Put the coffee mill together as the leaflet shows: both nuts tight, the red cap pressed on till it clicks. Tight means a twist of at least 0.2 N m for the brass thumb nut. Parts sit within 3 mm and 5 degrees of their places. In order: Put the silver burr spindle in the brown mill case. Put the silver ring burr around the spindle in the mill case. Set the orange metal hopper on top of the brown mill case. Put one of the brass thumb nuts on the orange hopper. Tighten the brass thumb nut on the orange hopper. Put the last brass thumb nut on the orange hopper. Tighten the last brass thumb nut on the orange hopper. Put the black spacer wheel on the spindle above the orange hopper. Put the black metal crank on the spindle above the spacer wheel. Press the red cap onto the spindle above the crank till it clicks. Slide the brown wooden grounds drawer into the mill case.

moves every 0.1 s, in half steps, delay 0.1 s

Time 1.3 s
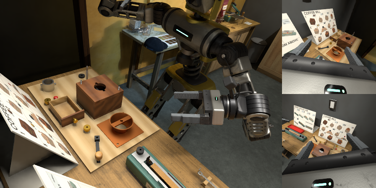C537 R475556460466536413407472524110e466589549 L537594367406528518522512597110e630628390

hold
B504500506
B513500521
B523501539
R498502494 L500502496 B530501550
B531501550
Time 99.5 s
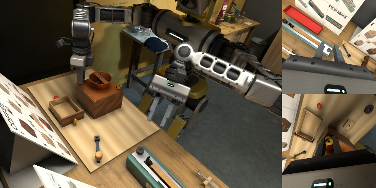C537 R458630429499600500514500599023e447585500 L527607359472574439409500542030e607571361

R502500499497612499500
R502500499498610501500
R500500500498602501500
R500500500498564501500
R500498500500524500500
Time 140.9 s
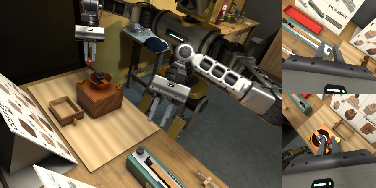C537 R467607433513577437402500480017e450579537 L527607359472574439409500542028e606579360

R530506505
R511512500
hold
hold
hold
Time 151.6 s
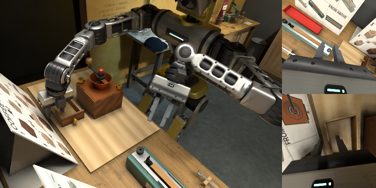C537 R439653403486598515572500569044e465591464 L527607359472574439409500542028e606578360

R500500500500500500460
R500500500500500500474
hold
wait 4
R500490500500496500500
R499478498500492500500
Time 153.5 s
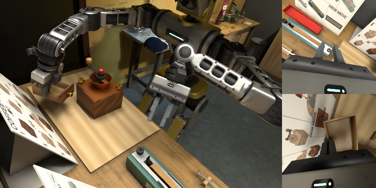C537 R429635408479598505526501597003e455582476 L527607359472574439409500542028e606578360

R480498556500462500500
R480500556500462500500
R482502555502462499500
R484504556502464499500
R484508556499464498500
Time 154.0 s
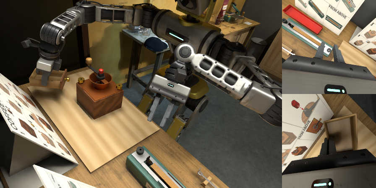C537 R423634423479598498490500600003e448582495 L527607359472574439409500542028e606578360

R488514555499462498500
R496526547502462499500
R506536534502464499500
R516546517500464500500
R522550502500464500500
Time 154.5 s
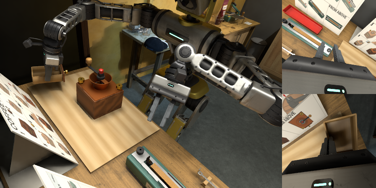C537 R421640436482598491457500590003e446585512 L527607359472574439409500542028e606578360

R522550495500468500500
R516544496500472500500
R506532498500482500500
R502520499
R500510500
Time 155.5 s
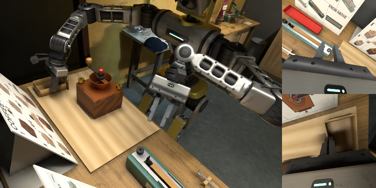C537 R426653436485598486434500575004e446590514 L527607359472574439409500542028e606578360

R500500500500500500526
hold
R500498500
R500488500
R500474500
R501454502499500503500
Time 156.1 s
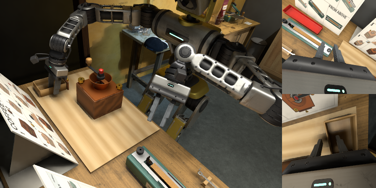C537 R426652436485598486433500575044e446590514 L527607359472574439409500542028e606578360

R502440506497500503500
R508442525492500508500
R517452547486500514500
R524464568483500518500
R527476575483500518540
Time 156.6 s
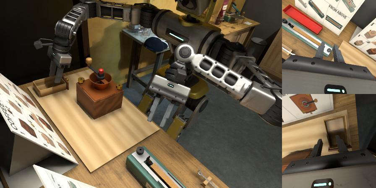C537 R428639441478596481433500575044e447585524 L527607359472574439409500542028e606578360

R524498564486500514540
R518514543489500511540
R508520520494500507526
R503518507
R500510500
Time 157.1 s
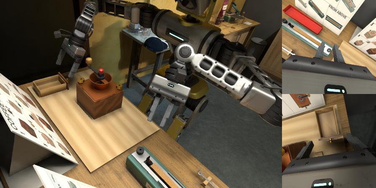C537 R433638455466589470433500575110e453585544 L527607359472574439409500542028e606578360

R500504500500500500500
hold
hold
hold
R499514498
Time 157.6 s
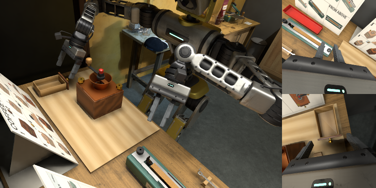C537 R433639455466589470433500575110e453585544 L527607359472574439409500542028e606578360

R497528497e497500493
R499544498
R500552500
R501548502
R500532500
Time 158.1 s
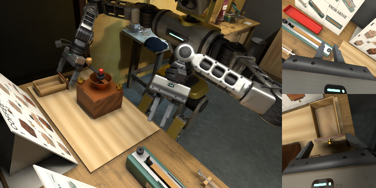C537 R433649455466589470433500575110e452586543 L527607359472574439409500542028e606578360

R500514500
R500504500
hold
R500500500500500500460
R500500500500500500460
R500500500500500500460
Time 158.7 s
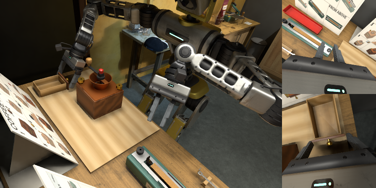C537 R433652455466589470433500575098e452588542 L527607359472574439409500542028e606578360

R500500500500500500490
R500498500500500500490
R500488500500500500490
R498474496
R495450489
R492428480
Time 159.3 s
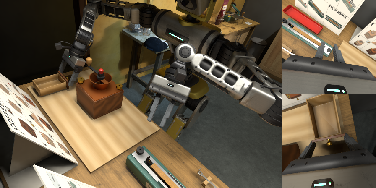C537 R433650455466589470433500575093e452587542 L527607359472574439409500542028e606578360

R489420474
R487426473
R489446479
R494466485
R497484493
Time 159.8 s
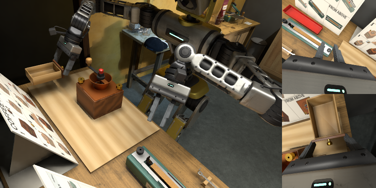C537 R430632449467589470433500574093e450583538 L527607359472574439409500542028e606578360

hold
hold
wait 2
B496500500
B486500500
B472500500
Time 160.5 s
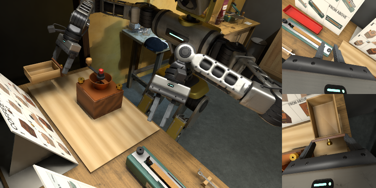C537 R430630448467589470433500575093e450583537 L527607359472574439409500542028e606578361

B459500499
L503498503 B449500499
B442500500
B439500500
B441500500
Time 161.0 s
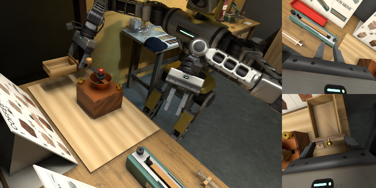C537 R445630464467589470433500575093e466583553 L543607375472574439409500542028e622578377

B447500499
B456500500
B468500500
B482500500
hold
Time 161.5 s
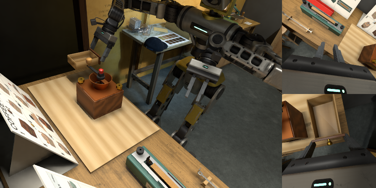C537 R464629484466589470434500575093e485583572 L562607394471574439409499542028e640578395

hold
hold
hold
hold
hold
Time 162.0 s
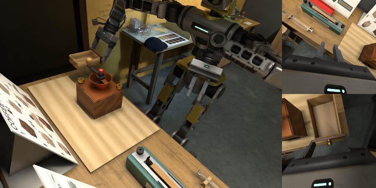C537 R465630484466589470434500575093e486583573 L562607395472574439409500542028e641578396

R510502504
R526506511502500499500
R548512517503498497500
R569516521505496496500
R586520519504496494500
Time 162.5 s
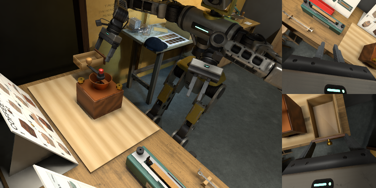C537 R471631486467590471433500574093e486583575 L562607395472574439409500542028e641578396

R594524513504496494500
R597528499506496493500
R595528484507496495500
R589528463507496495500e478512416
R580528447506496493500
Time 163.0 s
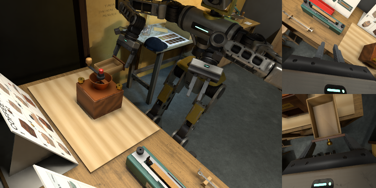C537 R495638488473593474431500572093e485586570 L562607395472574439409500542028e641578396

R570524434506496493500
R563524428504498494500
R553520430503498497500
R540516440
R519510457
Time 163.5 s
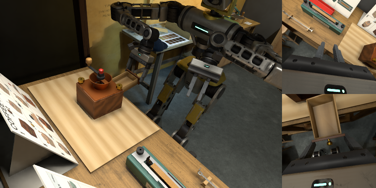C537 R514644471478595478429500570093e483591541 L562607395472574439409500542028e641579396

R502504473
hold
R498500496
hold
hold
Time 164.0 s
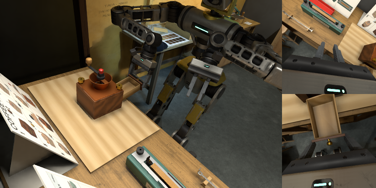C537 R516646464478595478429500570093e484593534 L562607395472574439409500542028e641579396

hold
hold
hold
R497498499
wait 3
R496500495
R490500491
R488498492
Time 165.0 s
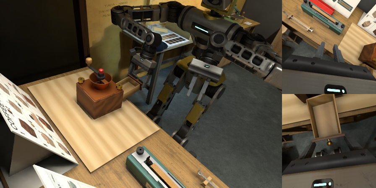C537 R515646464478595478429500570093e484593534 L562607395472574439409500542028e641579396

R489496494
R492494497
R494492500
R493492505
R495494504
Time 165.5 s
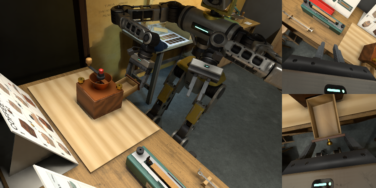C537 R513645462478595478429500570093e484592534 L562607395472574439409500542028e641579396

R495498498
R493500494497502503500
R494506490494504507500
R495512487491506510500
R494516485491506510500
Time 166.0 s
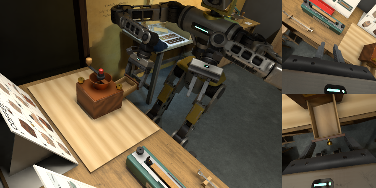C537 R511645462477595477429500570093e484592535 L562607395472574439409500542028e641579396

R496514484491506510500
R498510490
hold
hold
hold
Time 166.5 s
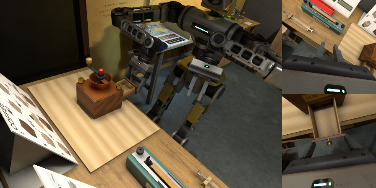C537 R510648459470591472432500573093e485595533 L562607395472574439409500542028e641579396

hold
R496504495498502501500
R493508488497502503500e501498493
R489510483496502506500
R485508480497502503500
R475506476498502501500
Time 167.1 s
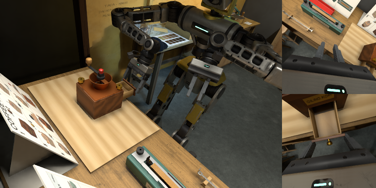C537 R509649456467589470433500574093e485595531 L562607395472574439409500542028e641578396

R465502469
R459500465
R459500463
R459500463
R462500466
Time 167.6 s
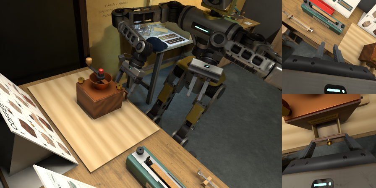C537 R499650447467589470433500574093e486595529 L562607395472574439409500542028e641578396

R470500474
R480500482
R486500486
R488500488
R492500492
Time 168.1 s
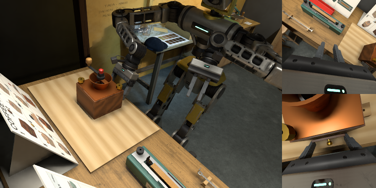C537 R492650441467589470433500574093e487594526 L562607395472574439409500542028e641578396

hold
R495498498499502503500
hold
hold
R497500497498502501514
R497500497498502501513
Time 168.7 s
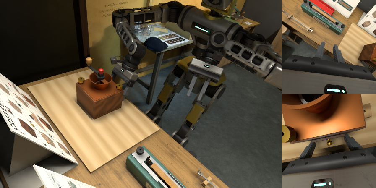C537 R492650441467589470433500574093e487594525 L562607395471574439409500542028e641578396

R496500500
hold
R498498501
R504492505
R512482514
R528468525e493478509
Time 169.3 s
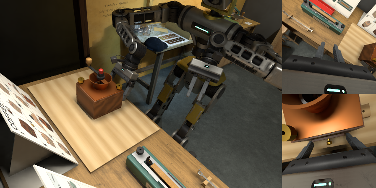C537 R493649442466589470433500575106e487594526 L562607395472574439409500542028e641578396

R541456535
R547452541
R549450545
R548450543
R545454540502500499500
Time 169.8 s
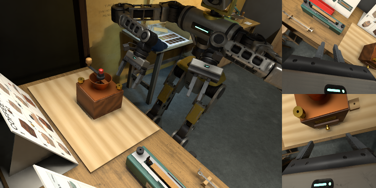C537 R504637452466589469433501575106e485589530 L562607395472574439409500542028e641579396

R535466531
R521478519
R510490509
R503496503
hold
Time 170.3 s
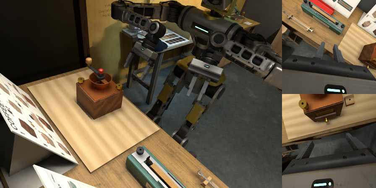C537 R510630458466589470433500575106e484585531 L562607395472574439409500542028e641579396

hold
hold
hold
hold
hold
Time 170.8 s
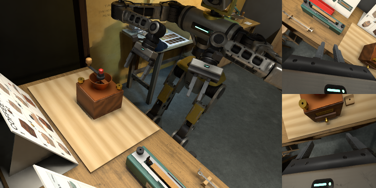C537 R511630458466589470433500575106e484585531 L562607395472574439409500542028e641579396

hold
hold
hold
hold
hold
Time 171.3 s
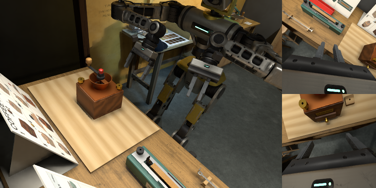C537 R511630458466589470433500575106e484585531 L562607395472574439409500542028e641579396

done
